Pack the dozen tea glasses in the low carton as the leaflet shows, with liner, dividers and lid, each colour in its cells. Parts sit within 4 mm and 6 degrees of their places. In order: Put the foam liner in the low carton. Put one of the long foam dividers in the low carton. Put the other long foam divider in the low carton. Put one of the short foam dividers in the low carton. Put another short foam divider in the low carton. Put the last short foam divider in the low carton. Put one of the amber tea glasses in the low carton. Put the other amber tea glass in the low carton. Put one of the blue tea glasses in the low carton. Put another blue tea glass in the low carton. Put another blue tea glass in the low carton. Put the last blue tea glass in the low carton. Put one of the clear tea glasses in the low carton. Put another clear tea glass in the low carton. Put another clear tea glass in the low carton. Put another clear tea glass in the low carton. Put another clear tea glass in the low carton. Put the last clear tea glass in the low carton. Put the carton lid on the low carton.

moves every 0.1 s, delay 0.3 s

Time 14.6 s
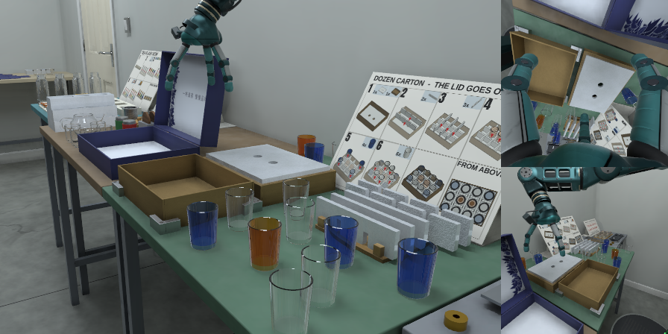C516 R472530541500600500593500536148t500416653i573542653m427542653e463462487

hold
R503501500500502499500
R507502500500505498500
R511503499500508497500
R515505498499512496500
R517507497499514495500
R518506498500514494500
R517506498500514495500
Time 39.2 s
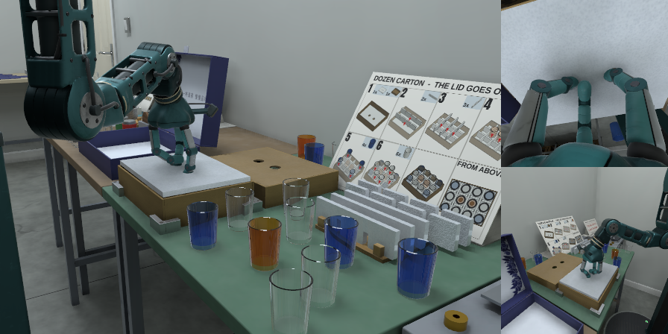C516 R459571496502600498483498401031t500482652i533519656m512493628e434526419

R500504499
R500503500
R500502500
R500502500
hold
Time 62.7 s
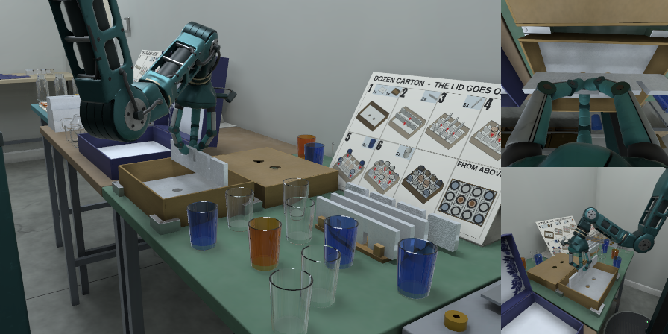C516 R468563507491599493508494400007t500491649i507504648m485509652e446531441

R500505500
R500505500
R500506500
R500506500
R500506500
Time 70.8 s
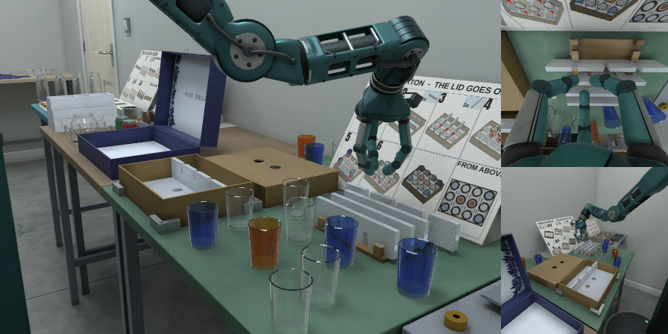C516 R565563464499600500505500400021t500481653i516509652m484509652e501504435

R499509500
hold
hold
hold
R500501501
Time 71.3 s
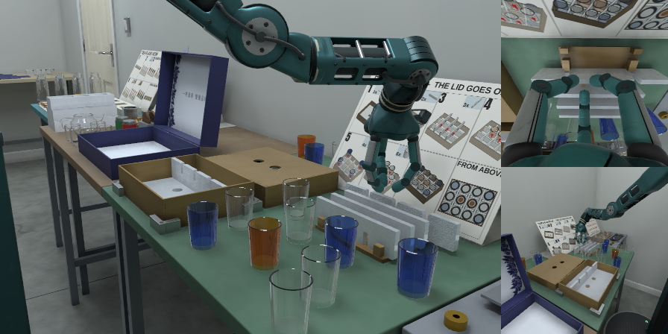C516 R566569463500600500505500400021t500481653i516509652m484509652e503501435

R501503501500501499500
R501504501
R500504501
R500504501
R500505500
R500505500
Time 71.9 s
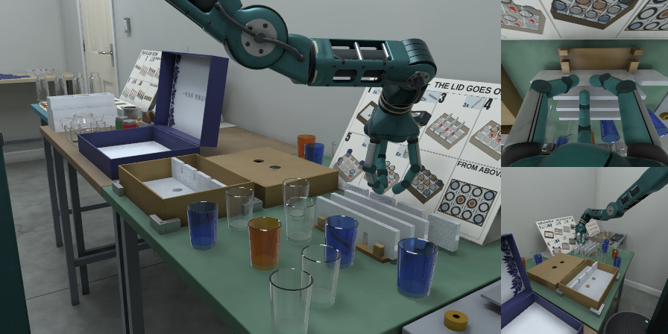C516 R566570463501600500504500400021t500481653i516509652m484509652e503501435

R500504500
R500504500
R500504500
R500503500
R500503500
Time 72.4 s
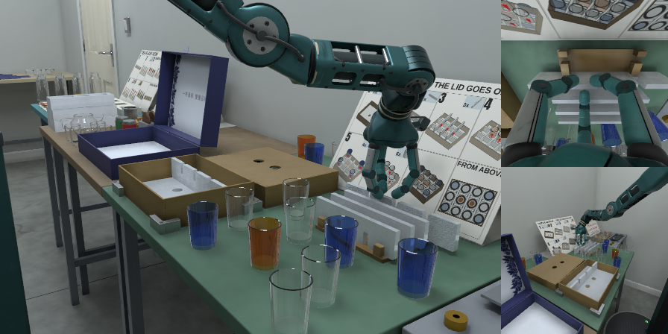C516 R566573464501600500504500400021t500481653i516509652m484509652e503500436

R500503500
R501502500
R500502500
R500502500
hold
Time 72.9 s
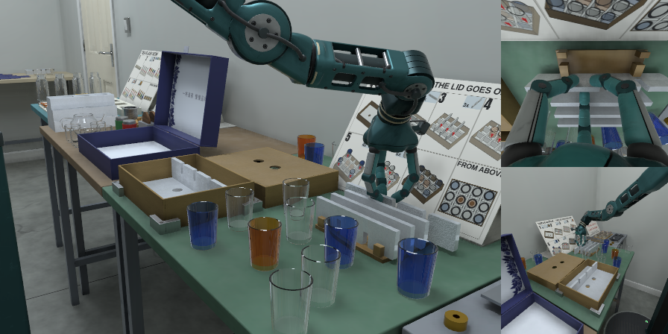C516 R567575464501600500504500400021t500481653i516509652m484509652e504499436

R500500500
hold
hold
Rt500505500i497498501m503498501
Rt500504499i497498499m503498499
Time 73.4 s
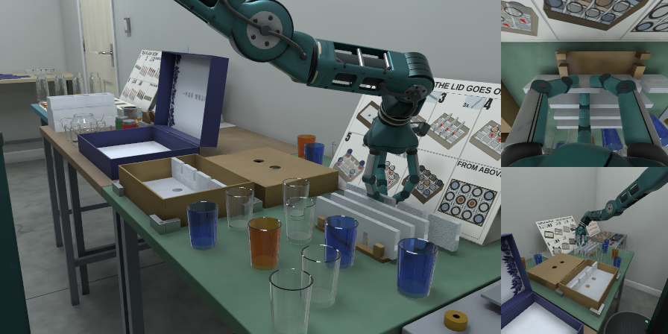C516 R567575464501600500504500400021t500481653i516509652m484509652e504499436

Rt500507497i492495496m508495496
Rt500507497i492495496m509495496
Rm508495496
Ri495497498
Rm510494495
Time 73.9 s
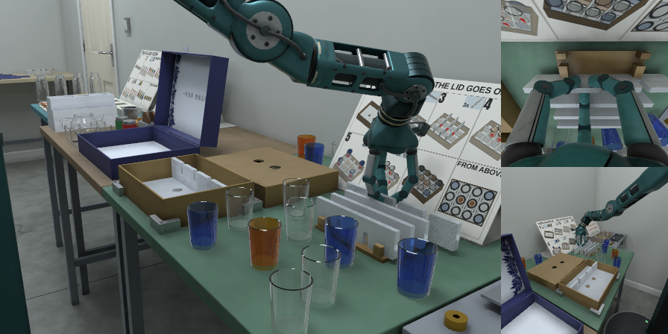C516 R567575463501600500504500400013t500486651i512507651m486508652e504499436

hold
Ri495498498
R500498500
R500492500i495498497e500491500
R500484500i494498497e501481500
R500477501i495498497e500478500
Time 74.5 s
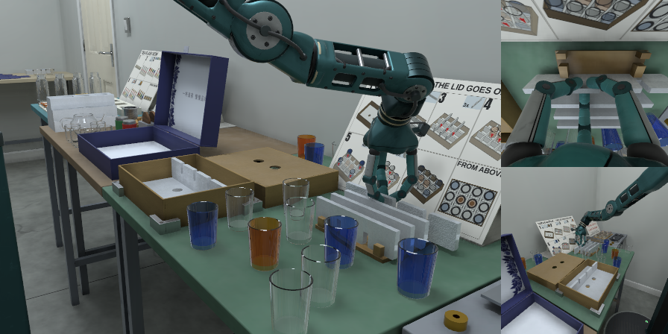C516 R567575463501600500504500400011t500488651i511506651m486508652e504499436

R499473500i495498498e498482500
R499474500i495499498e498481500
R499477500i495499498e500479500
R499478500i495499497e500478500
R500479500i494499497e501477500
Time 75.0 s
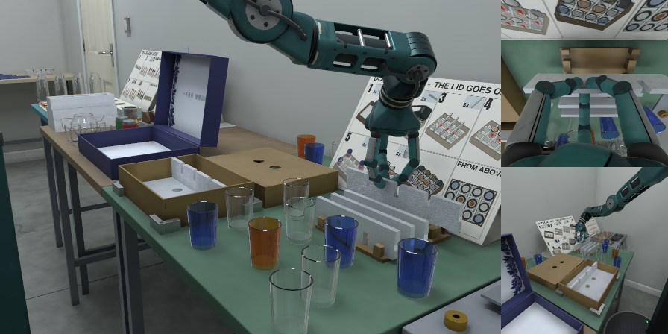C516 R567564464501600500504500400011t500488651i511506651m486508652e504489436

R500483500i495499498e503475500
R500490500i495500498m510494494e503480501
Ri495500498m510493494e502491500
Ri495500498
Rt499503498i495500498
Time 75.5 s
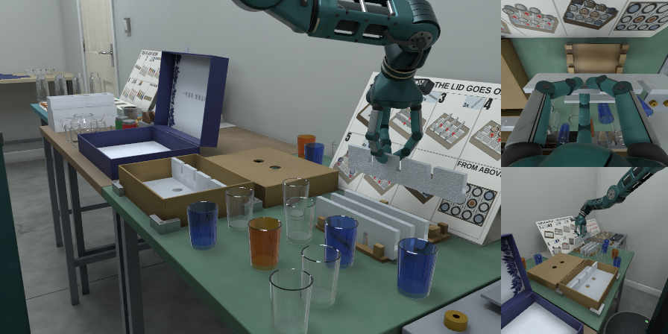C516 R566553464501600500504500400011t500488651i511506651m486508652e504477436

Rt499503498i495500498
Rt499503498i495500498
R495500502t499503499i495500499
R488500504t499503499i495500499
R478500507t499503499i495500498
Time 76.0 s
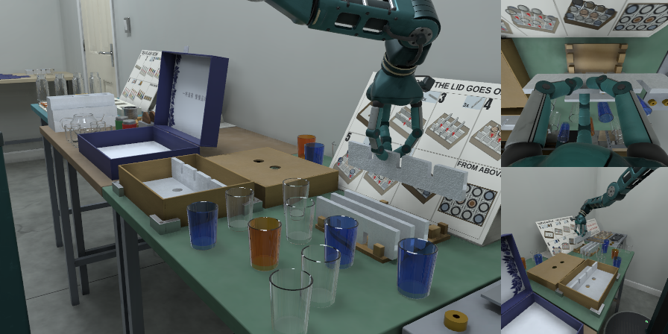C516 R567553464501600500504500400011t500488651i511506651m486508652e504477436

R470500510t499503499i495500498
R464500511t499503499i495501498
R463499511500500501500t499503498i495501498m510493494
R464500511t499503498i495501498m510493494
R465501511t499503498i495501498m510493494
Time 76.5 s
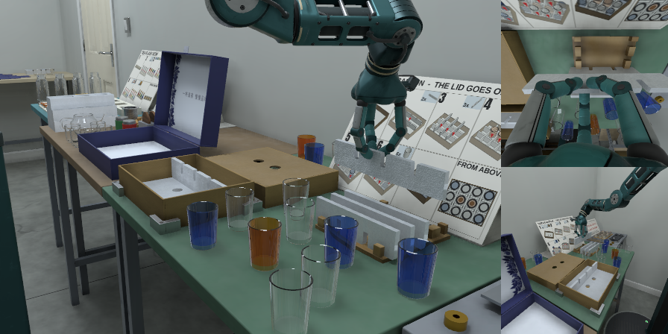C516 R556553467501600500504500400011t500488651i511506651m486508652e490492436

R464502511t499503499i495501498m510493494
R464501512t499503499i495501498m510493494
R464500511499500501500t499503499i495501499m510493494
R463500510t499503499i495501499m510493494
R462501510t499503499i495502499m510493494
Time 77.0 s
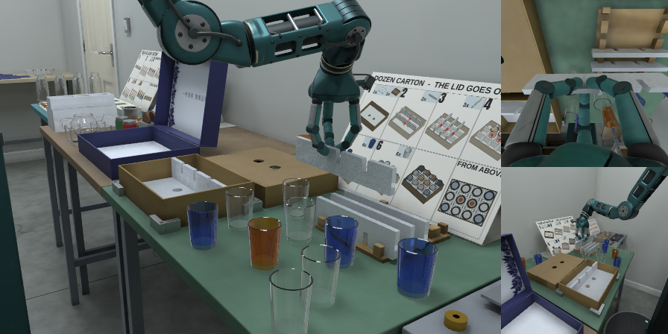C516 R536554473500600500504500400011t500488651i511506651m486508652e472502436

R463501511t499503499i495502498m510493494
R465501511500500501500t499503499i495502498m510493494
R465500510t499503498i495502498m510493494
R465500511t499503499i495502499m510493494
R464500512t499503499i495502499m511493494
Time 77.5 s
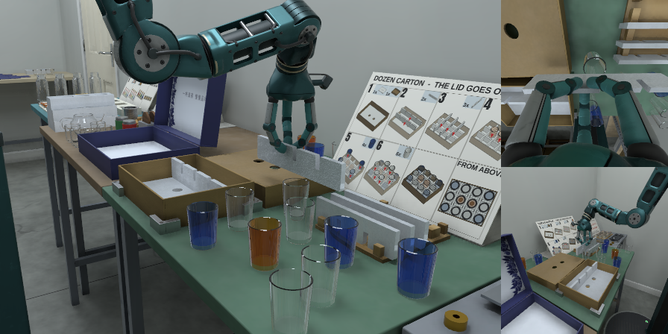C516 R516554479500600499504499400011t500488651i511506651m486508652e457508435

R464500512500500501500t499503499i495502499m511493494
R464500512t499503498i495502498m511493494
R465501512t499503498i495502498m511493494
R464502512t499503499i495502499m511493494
R464501511t499503499i495502499m511493494
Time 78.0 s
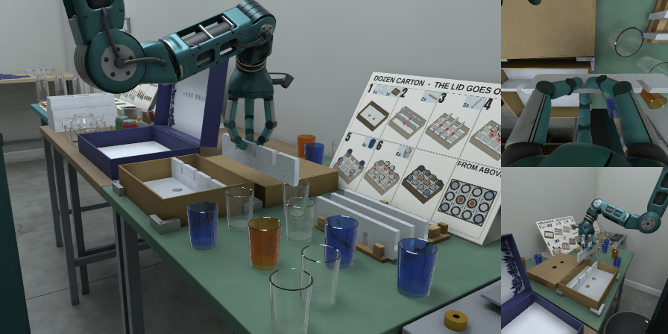C516 R497554485499600499504499400011t500488651i511506651m487508652e445511431

R465500510t499503499i495502499m511493494
R465500510t499503499i495502499m511493494
R464500511500500501500t499503499i495502499m511493494
R464503511t499503499i495502499m511493494
R465506511t499503498i495502498m511493494
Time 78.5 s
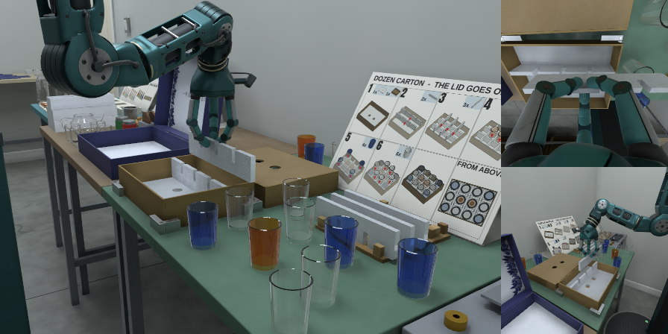C516 R478554491499600499504499400011t500488651i511506651m487508652e437511425

R468509508t499503498i495502498m510493494
R473510507t499502498i495502498m510493494
R480509505t499502499i495502499m511493494
R486507503t499503499i495502499m511493494
R491504501t499503499i495502499m511493494
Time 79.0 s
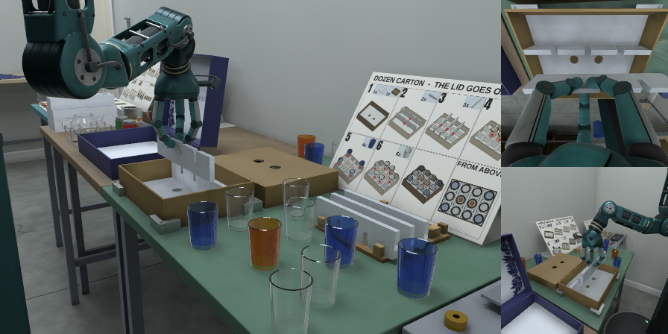C516 R459557497499600498504498400011t500488651i511506651m486508652e435511420

R497501500501500501500t499503499i495502499m511492494
Rt499503499i495502499m511492494
Rt499503499i495502499m511492494
Rt499503499i495502498m511492494
R499500500499500499500t499503499i495502498m511492494
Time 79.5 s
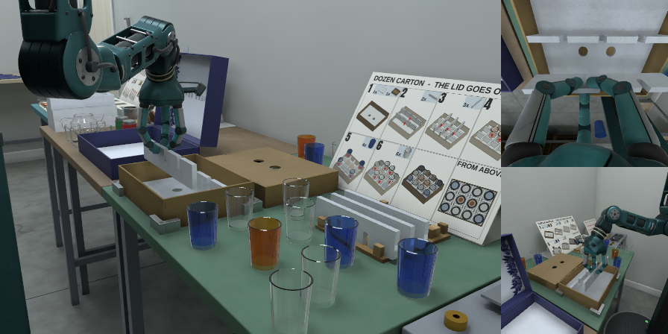C516 R454560498498600499504499400011t500488651i511506651m487508652e434511419

R498500500499501498500t499503498i495502498m511492493
R499500501499501498500t499503498i495502498m511492493
R499501500t499503499i495502499m511492494
R500503500t499502499i495502499m511493494
R500503500t499503499i495502499m511493494
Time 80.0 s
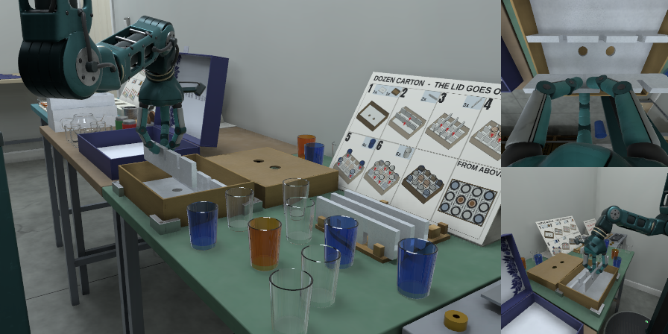C516 R453559498499600498504498400011t500488651i511506651m487508652e435511419

R500503500t499503499i495502499m511493494
R499503500t499503499i495502499m511493494
R499504499t499503498i495502498m511493493
R500504499t499503498i495502498m511493493
R500505500t499502499i495502499m510493494
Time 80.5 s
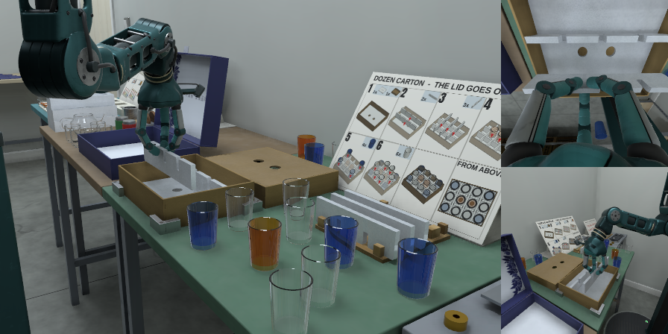C516 R453561498500600498503498400011t500488651i511506651m487508652e435511419

R500505500t499502499i495502499m511493494
R500505500t499502499i495502499m511493494
R500506500t499503499i495502498m511493494
R500506501t499503499i495502498m511493494
R500506501t499503499i495502498m511493494
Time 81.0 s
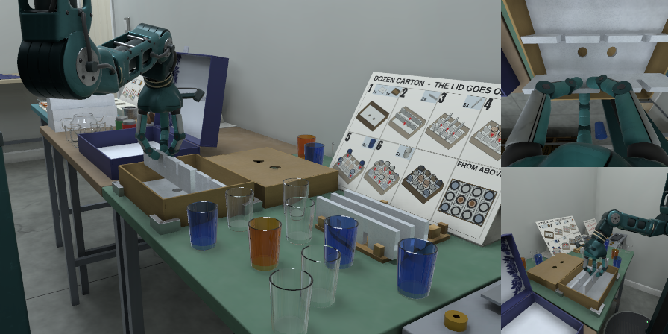C516 R453563498500600498503498400011t500488651i511506651m487508652e435511418

R500506500t499503499i495502499m511493494
R500506499t499503499i495502499m511493494
R501505499t499503499i495502499m511493494
R501505500t499503498i495502498m511493494
R500505500t499503498i495502498m511493494
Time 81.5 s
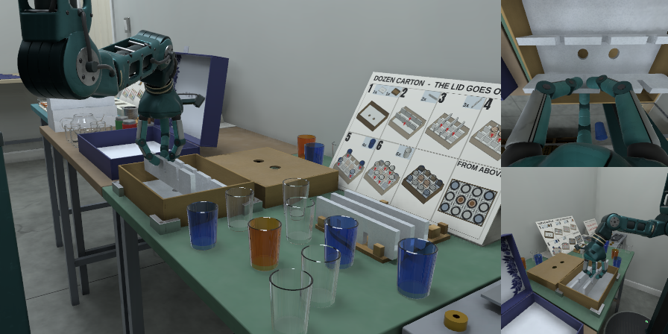C516 R453567498500600498503498400011t500488651i511506651m487508652e434511418

R500505500t499503499i495502499m511493494
R500505500t499503499i495502499m511492494
R500505500t499503499i495502499m511493494
R500505500t499503499i495502499m511493494
R499504501t499503499i495502499m511493494
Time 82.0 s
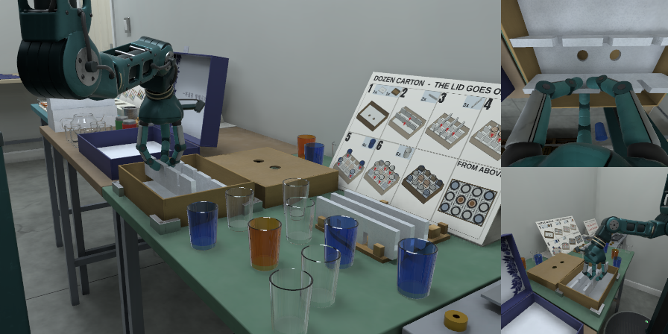C516 R453569498500600498503498400011t500488651i511506651m486508652e434511418

R499502501t499503498i495502498m511493494
R500501500t499502498i495502498m511493494
Rt499502498i495502498m510493494
Rt499502499i495502499m511493494
Rt499503499i495502499m511493494
